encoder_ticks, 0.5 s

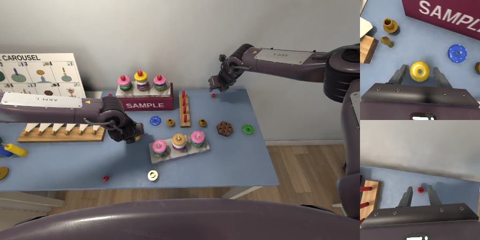R joints 93 27 -123 65 -40 3 -59, 697 -204 61, 41 9 -91, 22 -98 0, 38. L joints 92 42 -124 114 -55 -36 -11, 468 193 23, 41 10 -91, 22 -98 0, 70. Torso joints 756. Base. Head -2 56. Camera 128 -2 634, 55 -2 -83, -4 -100 0
3110,2361,650,2783,1592,2081,1379,38,3094,2526,641,3341,1425,1638,1923,70,756,0,0,2048,2024,2686

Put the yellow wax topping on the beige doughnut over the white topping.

3111,2361,651,2783,1591,2081,1379,38,3084,2522,636,3332,1438,1632,1916,70,756,0,0,2048,2024,2686
